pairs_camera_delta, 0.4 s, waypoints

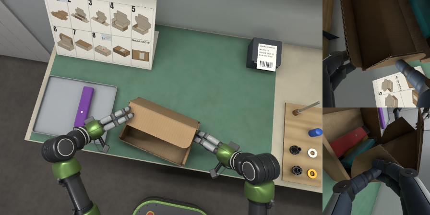R 122 102 832, -73 -42 54, -33 -48 -81, 0, tips 0 0 143, 12 1 145, -12 4 145. L -116 19 823, 86 -46 21, -22 3 97, 67, tips 0 42 145, 12 -43 147, -12 -41 147. Base. Camera 1760, 1 -26 -97

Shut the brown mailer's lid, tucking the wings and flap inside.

R: position x=-6 y=+22 z=+17 rotation rx=+0.0 ry=+0.0 rz=+0.1 thumb thumb_x=+0 thumb_y=+8 thumb_z=-4 index index_x=+0 index_y=-8 index_z=-4 middle middle_x=+0 middle_y=-7 middle_z=-3 | L: position x=-10 y=+32 z=+25 rotation rx=+10.9 ry=+4.7 rz=-1.1 grip=-1 thumb thumb_x=+0 thumb_y=+0 thumb_z=+0 index index_x=+0 index_y=+4 index_z=+0 middle middle_x=+0 middle_y=+0 middle_z=+0 | base forward=+0 left=+0 turn_left=+0.0
